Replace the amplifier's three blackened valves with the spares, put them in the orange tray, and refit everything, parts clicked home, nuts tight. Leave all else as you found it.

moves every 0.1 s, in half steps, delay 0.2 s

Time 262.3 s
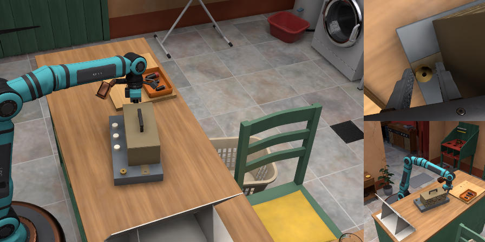C542 R465813603505597475514474404024

R497498499504592475500
R497498499504618469500
R497498499505630466500
R497498499507632466500
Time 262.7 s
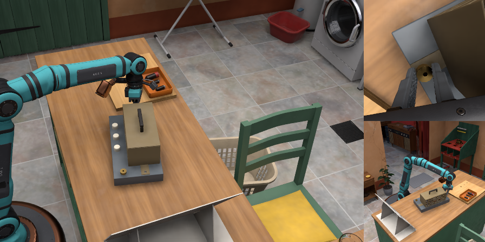C542 R465813603505597475479476405023

R497498499508632463500
R497498499508630463500
R497498499506630464500
R497498499507632466500
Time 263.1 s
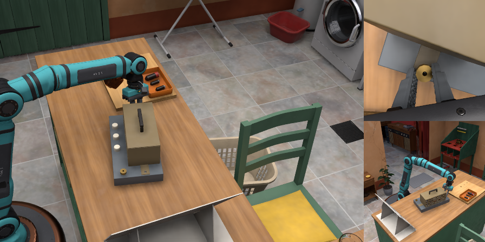C542 R465813603505596474410493457022

R497498499506632464500
R499498498508632461500
R499496498507630459500
R499496498505630460500
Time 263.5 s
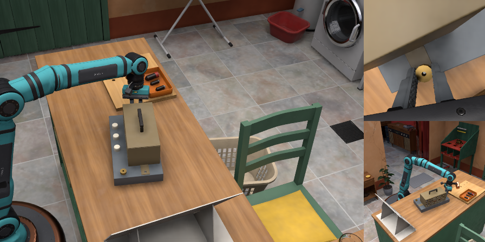C542 R465814603502597474403508523022

R499496498503632461500
R499496498501632461500
R497496499501632461500
R497496499504632463500
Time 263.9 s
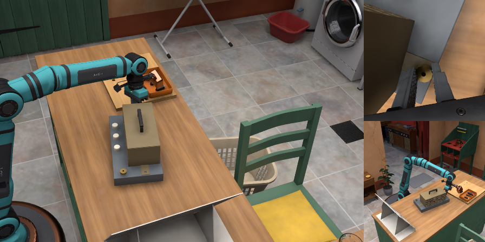C542 R465814603503597476460524589023

R497496499505630465500
R497498499504612469500
R499498498502588476500
R499498498501554485500
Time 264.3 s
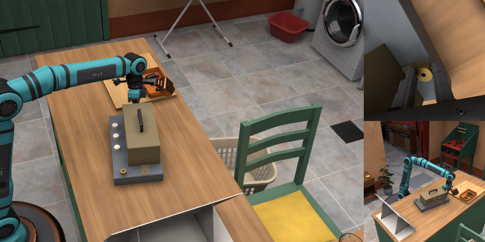C542 R465814603505597475535521591023

R499498498500528494500
hold
R497498499497506499500
hold
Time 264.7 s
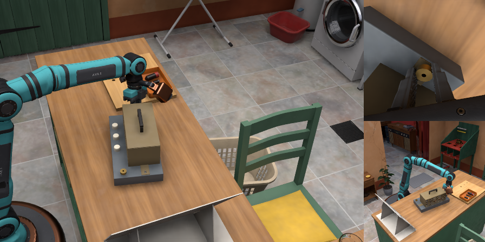C542 R465814603505597476555518581023

hold
hold
R499498498498504501514
R499498498498504501512
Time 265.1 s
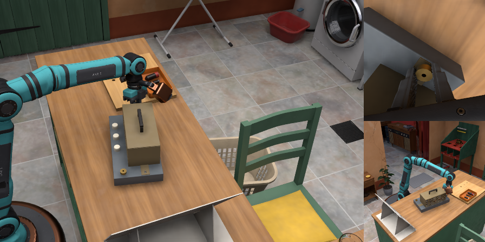C542 R465814603505597475556518581023

hold
hold
hold
hold
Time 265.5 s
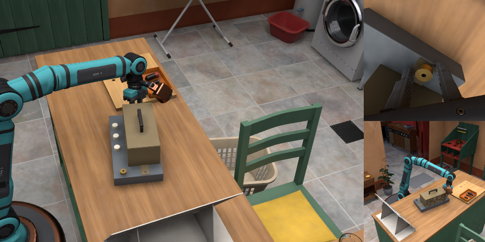C542 R465814603505596474557519580035

R497472503
R495442510
R492400526
R491370535
R490346533
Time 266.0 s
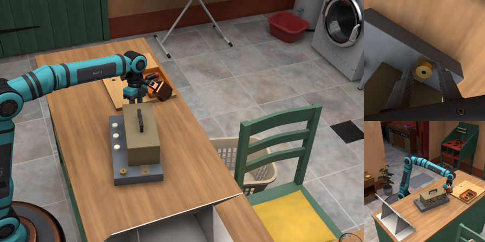C542 R465808604505596474557519580035

R489338517502502499500
R488354470508512499500
R488386422516522499504
R491434376523532498500
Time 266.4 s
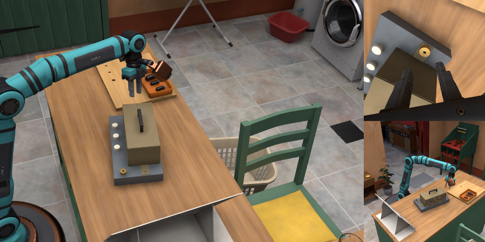C542 R464784609505597475558518580035

R494476354525536498497
R495508345525538500500
R492522344523536500500
R491526340523536500500
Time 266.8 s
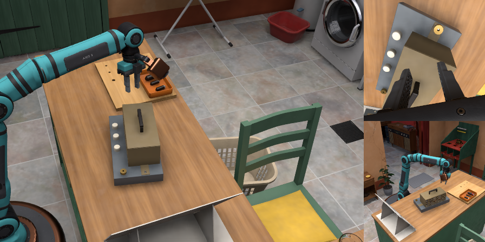C542 R462774586502599488573506568036

R492526338522534503500
R497520338522534503500
R499516339521534505500
R500516341521536505504
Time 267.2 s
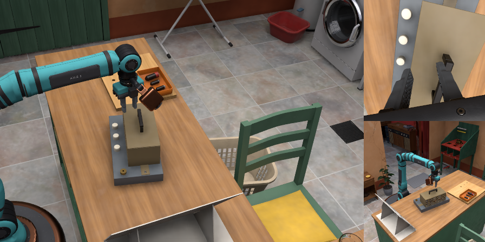C542 R461778562500600501585500553036

R499522344522536507500
R497534353522538509497
R498554365523538511500
R497586395516530509500
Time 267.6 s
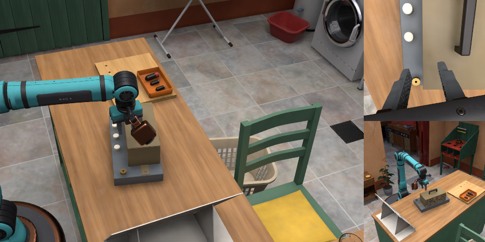C542 R461782533497598517595497531037

R495610430509518507500
R493608467
R490586491
R492550501
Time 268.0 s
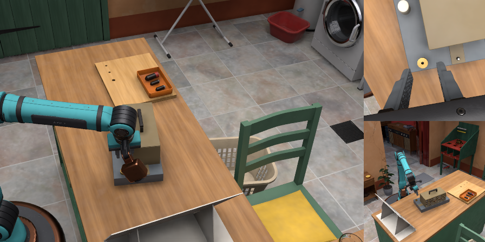C542 R461796519495596526598500518037

hold
hold
hold
hold
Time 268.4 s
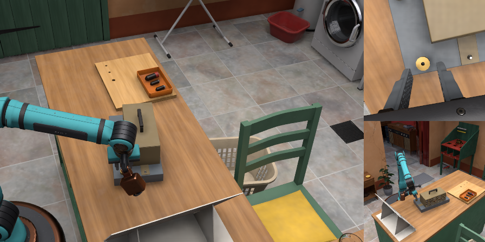C542 R460805518495597525598500518037

hold
hold
R496496501
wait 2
R494516506499502498503
R493534509499502498497
R491546512
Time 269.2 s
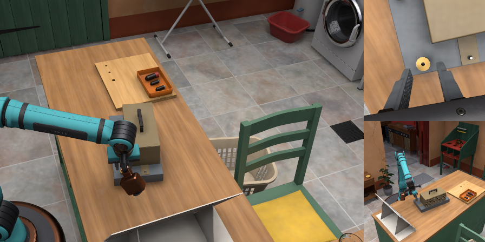C542 R460806519495597525598500518039

R491544510
R492530507
hold
hold
